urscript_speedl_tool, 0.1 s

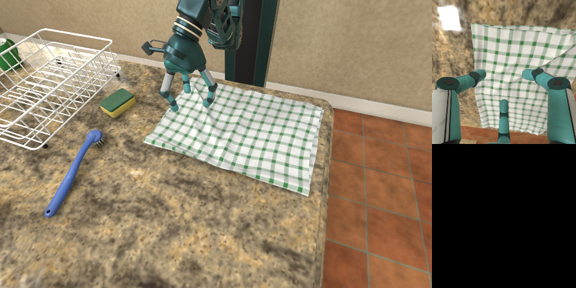R -82 387 452, -2 100 -8, 74 7 67, 75, tips 0 -45 153, 40 23 152, -39 23 152. Camera 498, -3 79 61, 100 4 0

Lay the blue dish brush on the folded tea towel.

speedl(in_tool([0.122, -0.195, 0.006, 0.07, 0.03, 0.39]), a=5)
rq_move(125)
set_thumb([0.000, 0.000, 0.000])
set_index([0.000, 0.000, 0.000])
set_middle([0.000, 0.000, 0.000])
